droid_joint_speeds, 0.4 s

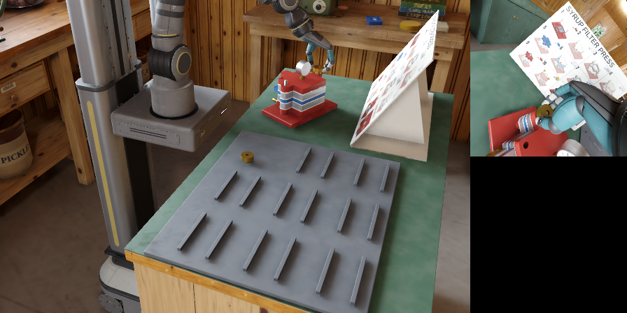R joints -80 1 -53 115 -23 31 37, 459 176 122, 0 0 -100, 99 10 0, 21, tips 14 22 104, 18 54 105, 3 57 105. Torso joints 490. Base. Camera 728 -1112 657, -32 77 -55, 92 38 -1

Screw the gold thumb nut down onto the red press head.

[-0.06, 0.21, 0.04, -0.15, -0.20, 0.36, 0.82, 0.93, 0.000, 0.000, 0.000, 0.000, 0.000, 0.000, 0.000, 0.000, 0.000, 0.000, 0.000, 0.000, 0.000]
